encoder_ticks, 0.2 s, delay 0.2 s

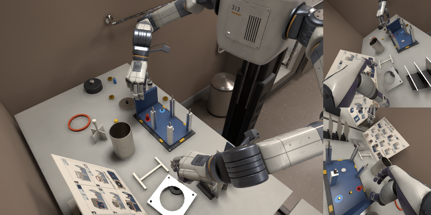R joints 33 53 -36 122 54 -69 16, 498 -191 1037, 4 3 -100, 83 56 5, 30, tips 15 25 124, 24 69 125, 6 69 125, -10 40 66, -21 39 59. L joints 78 40 -72 63 110 -76 -62, 646 227 1084, 0 0 -100, -17 99 0, 96, tips 15 12 123, 23 -106 124, 6 -106 125, -10 -41 66, -21 -39 60. Torso joints 809. Base. Camera 907 404 1678, -46 -53 -71, -73 68 -3
2418,2655,1636,3438,2665,1269,2232,30,15,25,124,24,69,125,6,69,125,-10,40,66,-21,39,59,2935,2504,1225,2766,3296,1186,1342,96,15,12,123,23,-106,124,6,-106,125,-10,-41,66,-21,-39,60,809,0,0,2048

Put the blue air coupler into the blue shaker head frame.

2263,2848,1745,3454,2698,1400,2300,30,15,24,124,24,69,125,6,68,125,-10,40,66,-21,39,59,2935,2504,1225,2766,3296,1186,1342,96,15,12,123,23,-106,124,5,-106,125,-10,-41,66,-21,-39,60,809,0,0,2048
